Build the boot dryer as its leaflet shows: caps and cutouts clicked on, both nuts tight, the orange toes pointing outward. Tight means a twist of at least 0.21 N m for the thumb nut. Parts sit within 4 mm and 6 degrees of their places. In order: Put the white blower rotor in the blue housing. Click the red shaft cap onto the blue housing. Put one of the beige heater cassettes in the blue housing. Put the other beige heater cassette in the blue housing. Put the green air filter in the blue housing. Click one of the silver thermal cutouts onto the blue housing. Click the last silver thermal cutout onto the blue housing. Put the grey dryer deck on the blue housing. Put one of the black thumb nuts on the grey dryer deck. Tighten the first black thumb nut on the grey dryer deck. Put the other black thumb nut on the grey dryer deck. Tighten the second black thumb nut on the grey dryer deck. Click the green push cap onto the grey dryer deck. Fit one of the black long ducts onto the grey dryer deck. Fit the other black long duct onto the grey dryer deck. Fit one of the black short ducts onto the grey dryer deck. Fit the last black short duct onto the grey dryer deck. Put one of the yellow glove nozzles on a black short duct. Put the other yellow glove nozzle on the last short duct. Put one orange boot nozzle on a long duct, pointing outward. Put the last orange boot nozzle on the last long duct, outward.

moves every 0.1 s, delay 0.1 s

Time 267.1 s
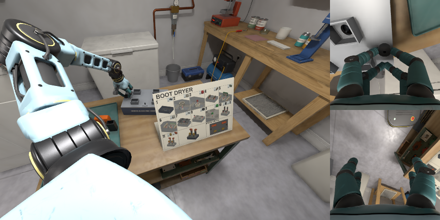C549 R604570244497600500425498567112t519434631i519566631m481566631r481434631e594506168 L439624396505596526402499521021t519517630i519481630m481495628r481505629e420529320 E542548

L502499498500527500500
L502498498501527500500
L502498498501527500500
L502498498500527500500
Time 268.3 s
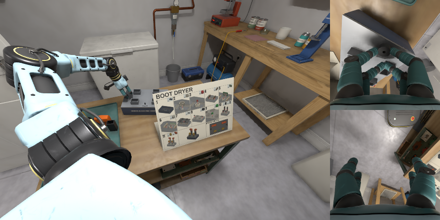C549 R604570244497600500425498567112t519434631i519566631m481566631r481434631e594506169 L442624394523596513454499589020t519517630i519480631m481495628r481505629e413541319 E542548

L500499497500527500500
L500499497500527500500
L499499496500526500500
L499498496501526500500
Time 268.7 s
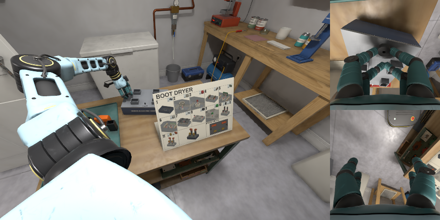C549 R604570244497600500425498567112t519434631i519566631m481566631r481434631e594506169 L443624393526596505481500598021t519516630i519479631m481495628r481505629e413546320 E542548

L499498496501527500500
L499498496501527500500
L499498496500527500500t500483493i500532484
L499498496500527501500
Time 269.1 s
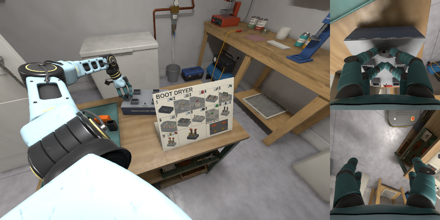C549 R604570244497600500425498567112t519434631i519566631m481566631r481434631e594506169 L443624392527596498510499599021t519516630i519480631m481495628r481505629e413551320 E542548

L498498496500527501500
L498498496501527501500
L498498496501527500500
L498498497501527500500
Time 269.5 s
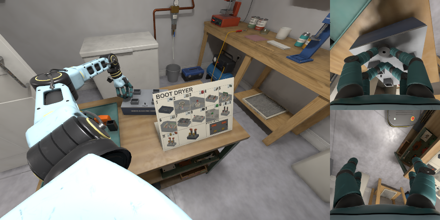C549 R604570244497600500425498567112t519434631i519566631m481566631r481434631e594506169 L443624390525596490538499592021t519516630i519480631m481495628r481505629e415559321 E542548

L497498497500527500500
L497499497500526500500
L497499497500526501500
L497499497501527501500
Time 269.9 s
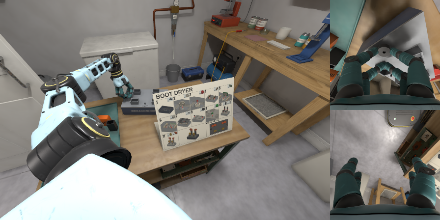C549 R604570244497600500425498567112t519434631i519566631m481566631r481434631e594506169 L442624389522596483563499578021t519517630i519480631m481495628r481505629e418564323 E542548

L497499497501527501500
L497499497501527500500
L497499498500527500500i500533483
L497499498500527500500
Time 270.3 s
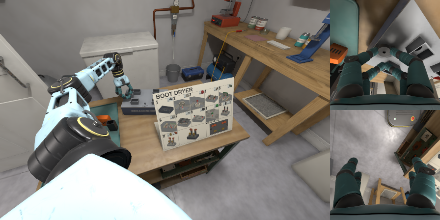C549 R604570244497600500425498567112t519434631i519566631m481566631r481434631e594506169 L442624388516596478583499556021t519517630i519480631m481495628r481505629e421566325 E542548

L497499498500527501500
L496499498501527500500
L496498499501527500500
L496498499500527500500
